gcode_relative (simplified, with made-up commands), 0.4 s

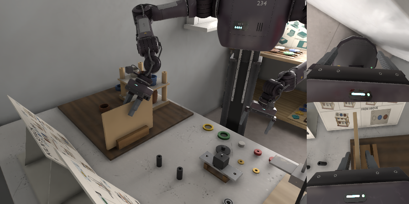R 598 -355 860, 60 -24 -77, -37 -93 0, 40. L 213 115 679, 22 -19 -96, 5 -98 20, 110. Base. Camera 1225 82 1322, -78 -40 -49, -45 89 -1

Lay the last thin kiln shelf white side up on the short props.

T1 G91 G1 X0.0 Y0.0 Z0.0 A0.0 B0.0 C0.0 S0.0
